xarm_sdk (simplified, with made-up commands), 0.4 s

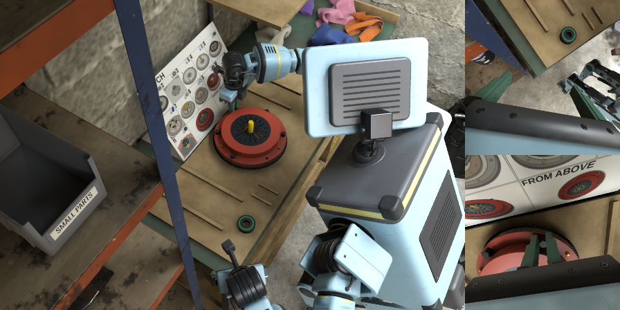R 644 -133 71, 0 0 -100, 1 -100 0, 14. L 289 398 154, 33 -35 -88, -72 -70 0, 110. Base. Camera 89 724 1237, 31 -48 -82, -84 -55 0
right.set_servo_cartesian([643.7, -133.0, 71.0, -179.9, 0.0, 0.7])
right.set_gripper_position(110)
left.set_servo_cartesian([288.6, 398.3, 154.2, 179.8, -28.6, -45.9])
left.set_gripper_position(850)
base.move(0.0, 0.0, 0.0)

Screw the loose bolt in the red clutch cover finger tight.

right.set_servo_cartesian([643.7, -133.0, 71.0, -179.9, 0.0, -6.3])
right.set_gripper_position(0)
left.set_servo_cartesian([288.5, 398.3, 154.2, 179.8, -28.6, -45.9])
